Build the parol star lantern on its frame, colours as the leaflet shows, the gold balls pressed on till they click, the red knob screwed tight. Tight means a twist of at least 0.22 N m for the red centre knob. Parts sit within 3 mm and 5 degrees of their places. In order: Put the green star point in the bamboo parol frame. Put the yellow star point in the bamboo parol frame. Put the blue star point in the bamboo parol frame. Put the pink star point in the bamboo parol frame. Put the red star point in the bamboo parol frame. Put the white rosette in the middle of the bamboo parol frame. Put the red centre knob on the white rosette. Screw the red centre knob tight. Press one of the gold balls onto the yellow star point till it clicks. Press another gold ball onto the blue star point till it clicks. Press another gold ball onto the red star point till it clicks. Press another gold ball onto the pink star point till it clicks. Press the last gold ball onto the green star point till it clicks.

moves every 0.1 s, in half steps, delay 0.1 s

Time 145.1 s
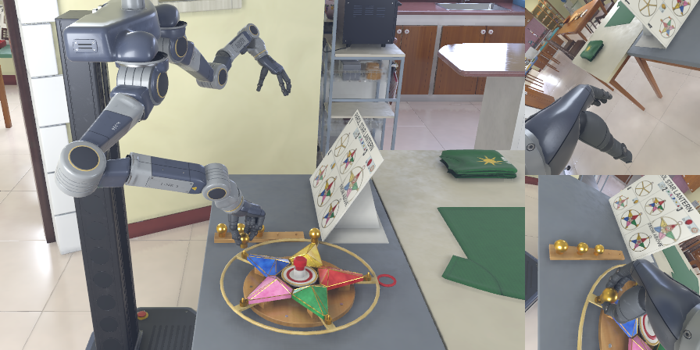C525 R487701564500600500563500578022t515528624i523565625m506565624r490543555l478542551e404629512 L510670789499600499410500543096t515512623i521394624m504394625r487393622l472396602e454641741

hold
hold
hold
R500502500e506496498
R502506499502500499500e511490494
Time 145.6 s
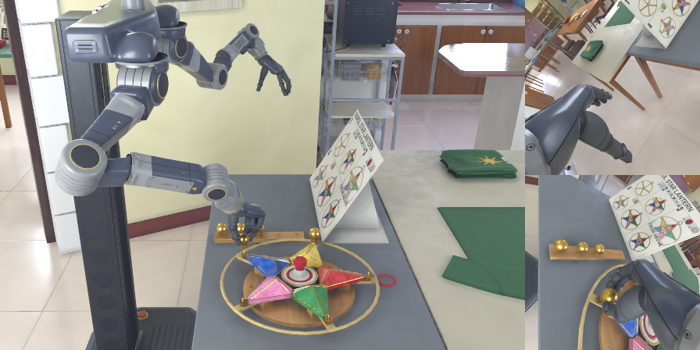C525 R487701564500600500563500578022t515528624i524565625m506565624r490543555l478542551e405628511 L510670789499600499410500543096t515512623i521394624m504394625r487393622l472396602e454642741

R501510497e512488493
R499514496e512492493
R497514499e512492493
R497512499t503523493e512492493
R499508498e507494497
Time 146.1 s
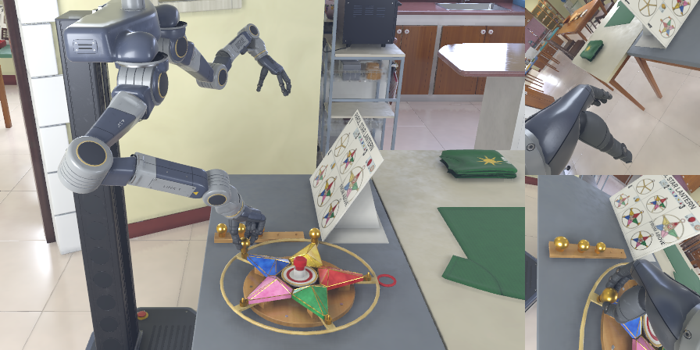C525 R487704564500600501563499578022t515528624i524565625m506565624r490543555l478542551e408625510 L510670789499600499410500543096t515512623i521394624m504394625r487393622l472396602e454642741

R499502498t503523493i498486496m500489497e504500499
R497500499t502521493i498487496m500491497
Rt502520494i498487496
Rt502517495i498489497m500492497
R497504499t502516495i498490497m500493497
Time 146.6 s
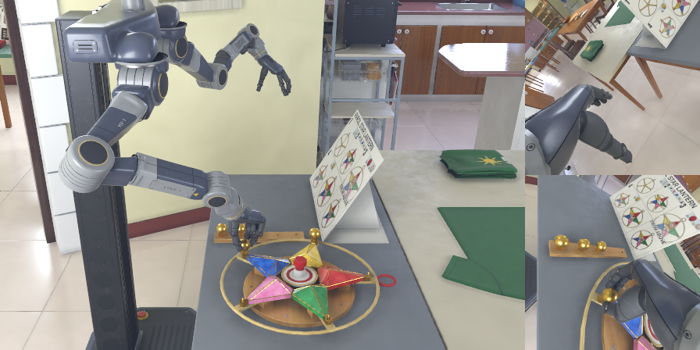C525 R487705563500600501563499578021t515528624i524565625m506564625r490544555l478542551e409625509 L510670789499600499410500543096t515512623i521394624m504394625r487393622l472396602e454642741

R497510499t501516495
R498510501t501515496i498490497m500494498
R497508499
Rt502519495i498489497m500493498
Rt502520494m500492497
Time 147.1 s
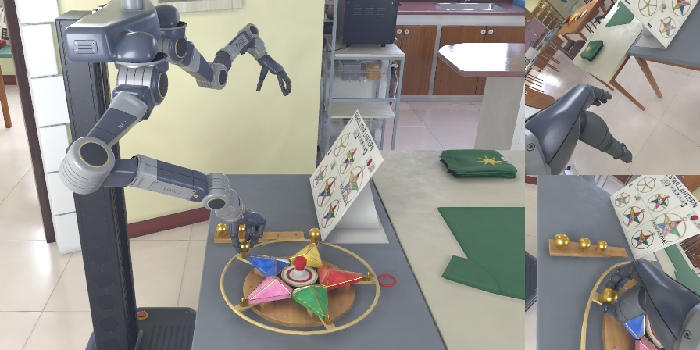C525 R487706564501600501563499578022t515527624i524564625m506564625r490544555l478542551e409626509 L510670789499600499410500543096t515512623i521394624m504394625r487393622l472396602e454642741

R499502498
R499498498
R499496498
R499494498
R499492498
hold
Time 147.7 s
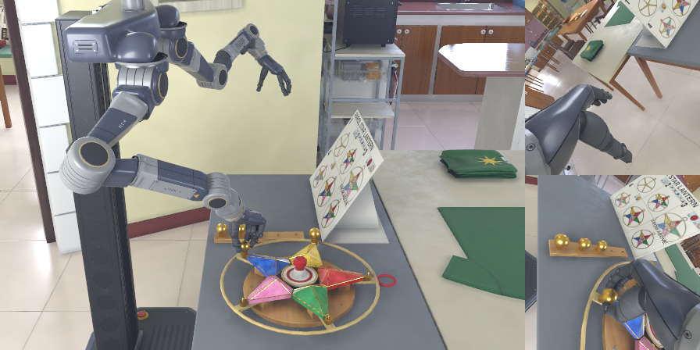C525 R488706563500600501563499578022t515527624i524565626m505564625r490544555l478542551e409625509 L510670789499600499410500543096t515512623i521394624m504394625r487393622l472396602e454642741

R497498499t501519495
hold
hold
R497504499t501518495m501493498
R500508500t500513497i499492498m501495499
Rt500504499i500497499m500498499
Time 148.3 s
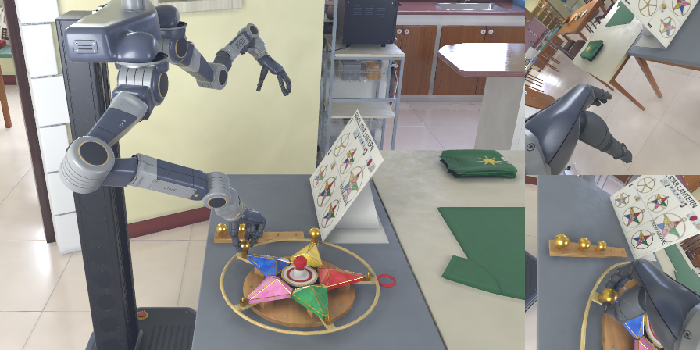C525 R487706563500600501563499578022t515527625i524565626m506564625r490544555l478542551e409625509 L510670789499600499410500543096t515512623i521394624m504394625r487393622l472396602e454642741

R497502499t500499500i500501500m499501500
R497502499t500499500i499503500m499503500
R497498499t500497500i499504500m500504500
R498478501t500496500i500504500m500504500
R500454506500496500500t500490499i500511500m500511500r500498504l501499504
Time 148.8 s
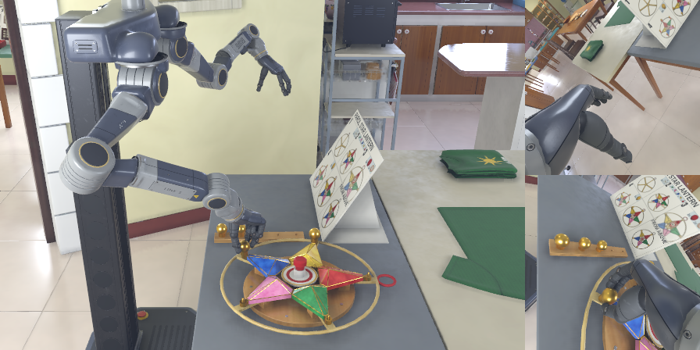C525 R488706563500600500563499578028t515524625i523567626m505567625r490544555l478542551e409626509 L510670789499600499410500543096t515512623i521394624m504394625r487393622l472396602e454642741

R509440529500478500500t500491500i500511500m501511500l500499503
R517436556500460500500r500498506l501498506e574476480
R521456571500446500500r500499503l500499503e602490487
R520482576500436500500t500499500l500500503e617508498
R519498578500432500500r500500502l500500502
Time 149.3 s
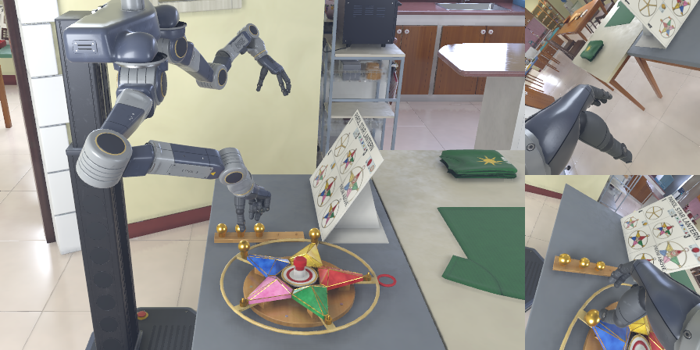C525 R491692574500600500540500592050t515514625i524580626m506579625r490541562l478539556e423620506 L510670789499600499409500543096t515512623i521394624m504394625r487393622l472396602e454642741

R518502581500434500500
R516510577500440500500r500500502
R516518569500446500500r500500502l501500501e608520547
R511522551500462500500e580516542
R506522534502478499500r500500502e547516529
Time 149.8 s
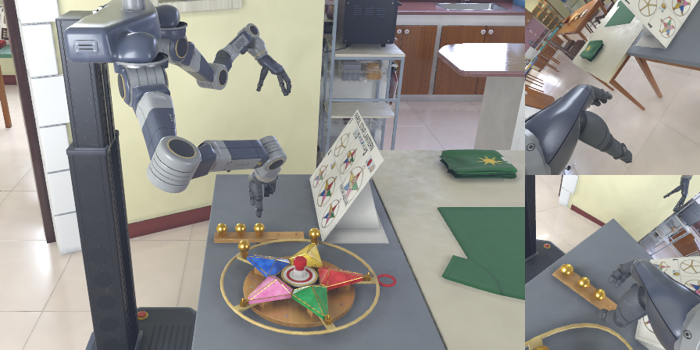C525 R496694595500600500482500598051t515514625i524580626m506579625r490541564l478539559e455626514 L510670789499600499410500543096t515512623i521394624m504394625r487393622l472396602e454642741

R501514515502490499500e521512516
hold
hold
hold
R497522499
